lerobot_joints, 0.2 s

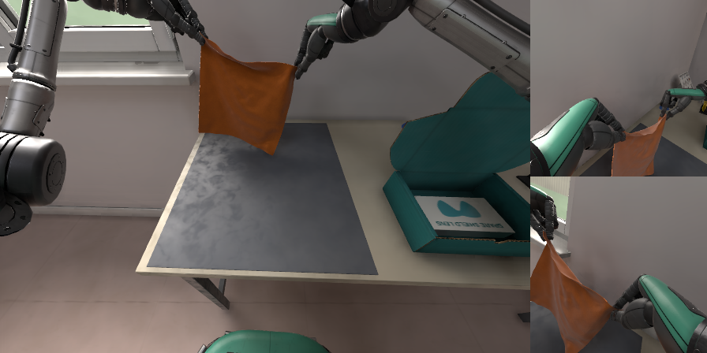R joints 101 37 -67 90 65 -58 47, 673 -43 243, 21 38 -90, 94 19 30, 0, tips 14 38 126, 17 51 125, 6 45 63, -10 43 56, -22 41 51. L joints 90 29 -23 56 89 -82 1, 682 176 305, -10 -70 -71, -88 40 -27, 0, tips 13 -43 125, 17 -52 126, 7 -45 63, -10 -43 56, -22 -41 51. Torso joints 160. Base. Head 3 34. Camera 190 5 396, 67 5 -74, 6 -100 -1
{"right_j1.pos": 100.8, "right_j2.pos": 36.9, "right_j3.pos": -67.1, "right_j4.pos": 90.3, "right_j5.pos": 64.8, "right_j6.pos": -58.4, "right_j7.pos": 47.4, "right_grip.pos": 0, "right_thumb_x.pos": 13.9, "right_thumb_y.pos": 38.1, "right_thumb_z.pos": 125.6, "right_index_x.pos": 16.9, "right_index_y.pos": 50.8, "right_index_z.pos": 125.5, "right_middle_x.pos": 6.3, "right_middle_y.pos": 44.7, "right_middle_z.pos": 62.8, "right_ring_x.pos": -10.0, "right_ring_y.pos": 42.8, "right_ring_z.pos": 55.7, "right_little_x.pos": -21.7, "right_little_y.pos": 41.5, "right_little_z.pos": 50.6, "left_j1.pos": 90.0, "left_j2.pos": 28.6, "left_j3.pos": -22.9, "left_j4.pos": 56.4, "left_j5.pos": 89.2, "left_j6.pos": -82.3, "left_j7.pos": 1.2, "left_grip.pos": 0, "left_thumb_x.pos": 13.4, "left_thumb_y.pos": -43.0, "left_thumb_z.pos": 125.2, "left_index_x.pos": 16.6, "left_index_y.pos": -51.6, "left_index_z.pos": 125.7, "left_middle_x.pos": 6.5, "left_middle_y.pos": -44.8, "left_middle_z.pos": 63.0, "left_ring_x.pos": -10.1, "left_ring_y.pos": -42.6, "left_ring_z.pos": 56.1, "left_little_x.pos": -21.6, "left_little_y.pos": -41.4, "left_little_z.pos": 51.1, "t1.pos": 160.0, "forward.pos": 0.0, "left.pos": 0.0, "turn_left.pos": 0.0, "pan.pos": 3.3, "tilt.pos": 34.0}

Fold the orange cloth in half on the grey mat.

{"right_j1.pos": 103.6, "right_j2.pos": 32.1, "right_j3.pos": -66.8, "right_j4.pos": 81.6, "right_j5.pos": 68.8, "right_j6.pos": -58.8, "right_j7.pos": 36.2, "right_grip.pos": 0, "right_thumb_x.pos": 17.7, "right_thumb_y.pos": 69.3, "right_thumb_z.pos": 111.9, "right_index_x.pos": 21.6, "right_index_y.pos": 23.5, "right_index_z.pos": 111.5, "right_middle_x.pos": 6.3, "right_middle_y.pos": 44.4, "right_middle_z.pos": 62.9, "right_ring_x.pos": -10.1, "right_ring_y.pos": 42.7, "right_ring_z.pos": 55.7, "right_little_x.pos": -21.3, "right_little_y.pos": 41.5, "right_little_z.pos": 50.7, "left_j1.pos": 92.3, "left_j2.pos": 27.4, "left_j3.pos": -23.6, "left_j4.pos": 50.3, "left_j5.pos": 88.1, "left_j6.pos": -82.2, "left_j7.pos": -2.9, "left_grip.pos": 0, "left_thumb_x.pos": 18.6, "left_thumb_y.pos": -71.4, "left_thumb_z.pos": 112.9, "left_index_x.pos": 22.5, "left_index_y.pos": -23.1, "left_index_z.pos": 111.3, "left_middle_x.pos": 6.5, "left_middle_y.pos": -44.9, "left_middle_z.pos": 63.0, "left_ring_x.pos": -10.3, "left_ring_y.pos": -42.8, "left_ring_z.pos": 55.9, "left_little_x.pos": -20.9, "left_little_y.pos": -40.6, "left_little_z.pos": 51.7, "t1.pos": 160.0, "forward.pos": 0.0, "left.pos": 0.0, "turn_left.pos": 0.0, "pan.pos": 3.4, "tilt.pos": 34.0}
